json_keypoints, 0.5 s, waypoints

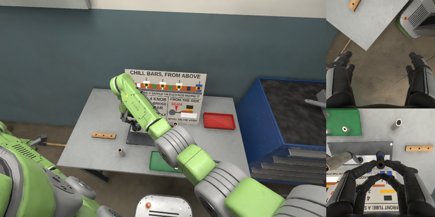R 495 199 977, 0 0 -100, -1 100 0, 15, tips 18 -15 146, 18 16 146, -18 7 146, -18 -4 146. L 241 521 1019, 0 0 -100, -76 -65 0, 126, tips 18 74 147, 18 -74 146, -18 -74 146, -18 74 147. Base. Head 5 55. Camera 105 9 1653, 57 5 -82, 9 -100 0
{"right": {"points": [495.9, 198.6, 1097.5, 495.6, 181.3, 977.4, 495.3, 216.5, 977.5], "thumb": [18.4, -15.1, 146.3], "index": [18.4, 16.1, 146.2], "middle": [-18.4, 6.8, 145.9], "ring": [-18.4, -4.0, 145.8]}, "left": {"points": [240.9, 520.8, 1139.2, 185.7, 473.6, 1018.9, 297.2, 568.0, 1019.4], "thumb": [18.3, 73.7, 146.6], "index": [18.4, -73.7, 146.3], "middle": [-18.4, -73.7, 146.5], "ring": [-18.4, 73.6, 146.7]}, "base": [0.0, 0.0, 0.000], "head": [0.086, 0.959]}

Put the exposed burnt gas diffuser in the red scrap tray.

{"right": {"points": [495.7, 198.9, 1107.3, 495.2, 189.0, 987.3, 495.1, 209.2, 987.3], "thumb": [18.4, -3.8, 141.8], "index": [18.4, -0.7, 139.4], "middle": [-18.4, -8.7, 138.4], "ring": [-18.4, 11.7, 137.9]}, "left": {"points": [240.9, 520.7, 1139.1, 185.7, 473.6, 1018.8, 297.2, 568.1, 1019.4], "thumb": [18.3, 73.5, 146.7], "index": [18.4, -73.0, 146.4], "middle": [-18.4, -73.6, 146.6], "ring": [-18.4, 73.1, 146.7]}, "base": [0.0, 0.1, 0.000]}
